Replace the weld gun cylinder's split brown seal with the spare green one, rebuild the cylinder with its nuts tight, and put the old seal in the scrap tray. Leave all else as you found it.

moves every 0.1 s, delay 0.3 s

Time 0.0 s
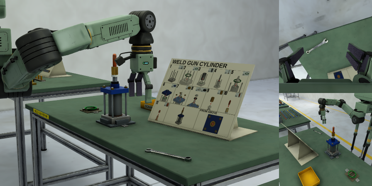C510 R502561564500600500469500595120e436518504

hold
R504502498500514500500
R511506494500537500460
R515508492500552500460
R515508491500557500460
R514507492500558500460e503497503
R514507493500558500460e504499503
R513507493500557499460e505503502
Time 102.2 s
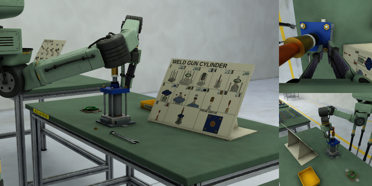C510 R486562663486599502573509567014e479522575

R501501502496524501500
R502501502493547501500
R503501501492559501500
R503501500491562502500
R503502500492562502500e495488499
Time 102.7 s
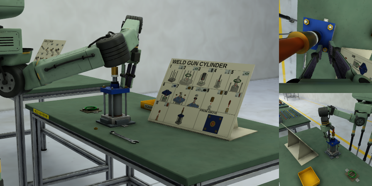C510 R486562663486599502574509566019e479521575

R503501499491562502500e498495499
R502501498491561502500e500500498
R502502498491561502500e500501498
R502501498491562502500e498497497
R501501497491561502500e500501497
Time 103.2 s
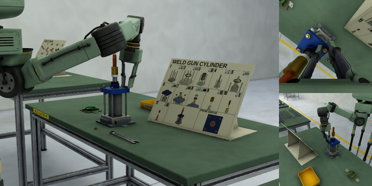C510 R488562664486599503592514464019e476513575

R500500496491562502500e499499497
R497500495491560502500e500501497
R496500497491561502500e500501497
R499500498492557501500e499498498
R500500498494536501500
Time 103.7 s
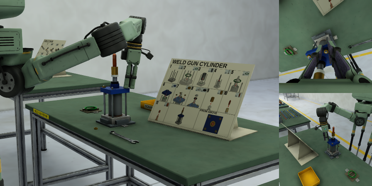C510 R489562662486599503506504400018e476513574

hold
R500500500500502500500
hold
hold
hold
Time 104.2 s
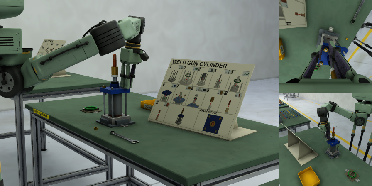C510 R488562661486599502436492424019e475512573

hold
R500499501
hold
hold
hold
R500500500500500500491
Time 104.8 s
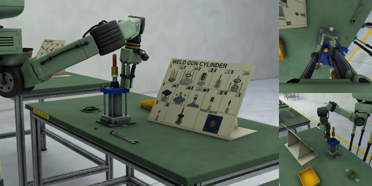C510 R488562661486599503436493424019e475512572

hold
hold
R501500500
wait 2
R502500502502487500497
R502500503505463499497
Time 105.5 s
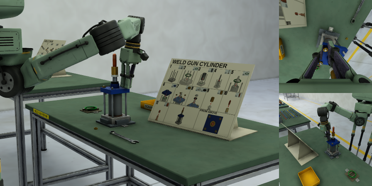C510 R488562661486599503436493424013e475512572

R502500504508446498497
R502500504510441498506
R501500504510439499500e510527506
R500500504509439499500e506516506
R499500504509439498500e502506503
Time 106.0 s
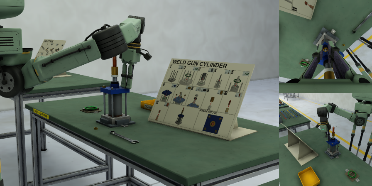C510 R488562662486599502475498403013e477517574

R498500503510439498500e500499501
R498500503510439499500e500500500
R498500502509438499500e499497500
R498500501509440499500e501503500
R497500500509439499500e500500499
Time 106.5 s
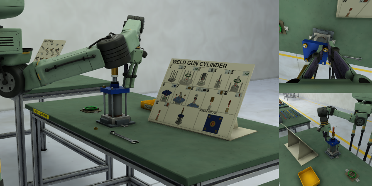C510 R488562663486599502575512435013e480523576

R498500500509439499500e501504500
R498500499509438498500e499499497
R499500499508452499510e499499497
R500501500504475500506
R501501500501494500500
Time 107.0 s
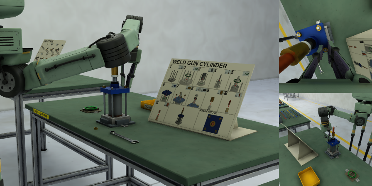C510 R486561663486599502590512541013e480523576

hold
R500499500498514500500
R501500502495537501500
R503500502492555501500
R503500501491559502500
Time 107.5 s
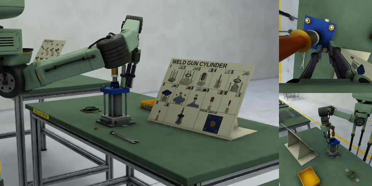C510 R486562663485599503564507576019e480523575

R503501500491561502500
R503501499492561501500e496490498
R503500498491561501500e500499498
R503500498491560502500e500499499
R502501499492560502500e500501499
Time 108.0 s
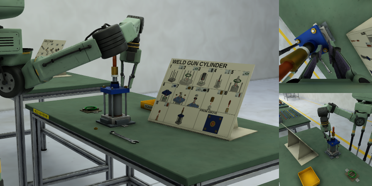C510 R487562664485599502599515496019e476514575

R502501498491560501500e499500497
R501500497491561501500e500500498
R500500497491562501500e499498497
R500500497491561502500e498497497
R499500497491561502500e499500497
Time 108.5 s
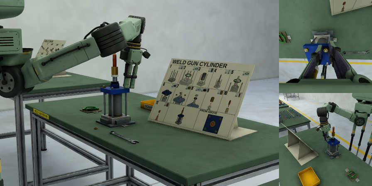C510 R488562663485599503540508409019e476513574

R499500498493547501491e501503498
R499500499496524500500
R500500499499506500500
hold
hold
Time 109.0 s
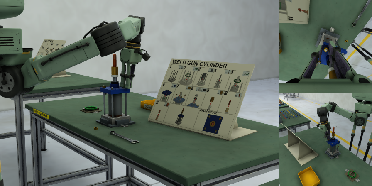C510 R488562661486599503440493420018e476513573

hold
R501500502502486500497
R502500503506463499497
R502500504509446499506
R501500504510439498500
